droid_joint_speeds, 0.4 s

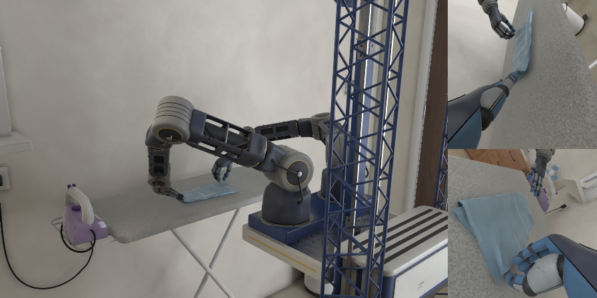R joints 46 87 78 88 -53 43 -65, 770 -65 909, 20 10 -97, 7 99 11, 14, tips 13 26 104, 18 52 106, 3 52 105, -11 52 103. L joints 74 60 53 118 8 4 -110, 655 290 902, 28 10 -96, -62 78 -10, 25, tips 47 -87 62, 22 -120 82, 4 -129 85, -15 -121 82. Torso joints 593. Camera -620 1012 1498, 76 -60 -25, -62 -79 0

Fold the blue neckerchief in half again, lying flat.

[0.03, -0.03, 0.00, 0.05, -0.03, -0.04, 0.00, 0.84, 0.000, 0.000, 0.000, 0.000, 0.000, 0.000, 0.000, 0.000, 0.000, 0.000, 0.000, 0.000, 0.00, 0.00, 0.00, 0.00, 0.00, 0.00, 0.00, 0.70, 0.000, 0.000, 0.000, 0.000, 0.000, 0.000, 0.000, 0.000, 0.000, 0.000, 0.000, 0.000, 0.000]
